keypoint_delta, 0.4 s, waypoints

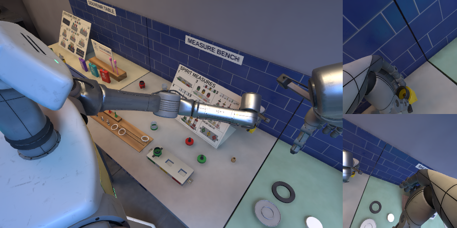R 341 392 306, 0 100 0, 87 0 50, 104, tips 9 -10 133, 25 112 135, 7 113 135, -11 113 131. L 414 754 664, 0 100 0, -71 0 -70, 25, tips 15 -28 134, 26 -68 135, 7 -69 135, -11 -47 60. Base. Camera 892, 0 72 70, 100 -1 0

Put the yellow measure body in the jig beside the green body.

R500500500t500500500 L489419486506501514491501485t502473492i498512496m499514494r500500500 B500500500
